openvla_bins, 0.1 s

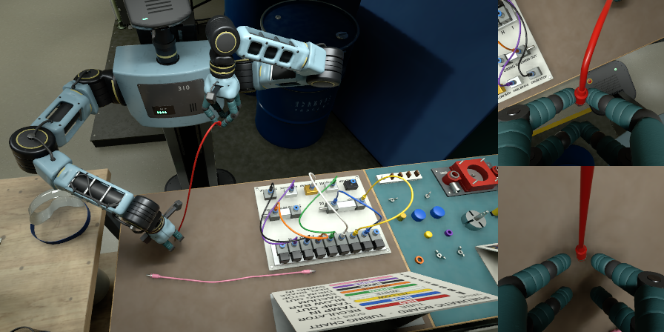R -245 219 908, 8 47 88, 76 54 -36, 18, tips 19 -17 131, 19 17 131, -19 17 131, -19 -17 131. L -73 -129 792, -7 69 72, -96 -24 14, 5, tips 18 10 130, 19 -11 130, -19 -5 130, -19 4 130. Base. Camera 1786, 3 -57 -82

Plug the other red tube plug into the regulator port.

129 130 131 128 128 128 40 128 128 128 128 128 128 128 128 128 128 128 128 128 128 128 128 128 128 0 128 128 128 128 128 128 128 128 128 128 128 128 128 128 128
